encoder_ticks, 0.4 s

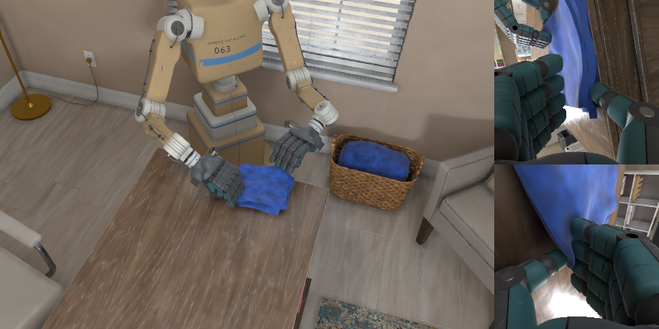R joints 34 38 80 69 -63 -38, 744 -303 825, 66 51 -56, 42 37 83, 1, tips 0 -25 177, 43 2 183, 14 2 183, -14 2 183, -43 2 183. L joints 48 4 68 61 -71 -57, 712 -72 830, 31 -85 -43, -15 41 -90, 33, tips 0 32 180, 43 -28 183, 14 -28 183, -14 -28 183, -43 -28 183. Torso joints 367. Camera 1728 -751 2145, -61 31 -73, 45 89 0
2438,2481,2956,2830,1335,1611,1,0,-25,177,43,2,183,14,2,183,-14,2,183,-43,2,183,2590,2091,2826,2740,1239,1398,33,0,32,180,43,-28,183,14,-28,183,-14,-28,183,-43,-28,183,367

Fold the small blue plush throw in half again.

2438,2481,2956,2829,1335,1611,0,0,-8,171,43,-7,179,14,-7,179,-14,-7,179,-43,-7,179,2556,2102,2818,2842,1287,1324,21,0,25,180,43,-21,183,14,-21,183,-14,-21,183,-43,-21,183,367
